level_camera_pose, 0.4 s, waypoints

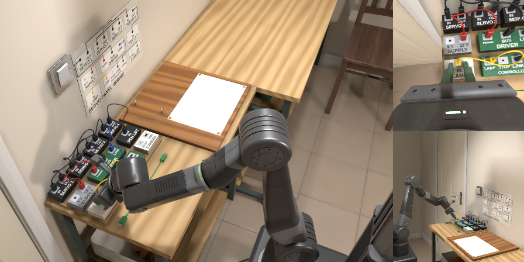R -276 983 663, -53 82 22, 40 1 91, 24. Base. Camera 1045, 0 72 69, 100 -1 0
R431746416447582522540501591024 B500500500

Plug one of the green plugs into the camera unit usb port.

R444728411451587501560533572024
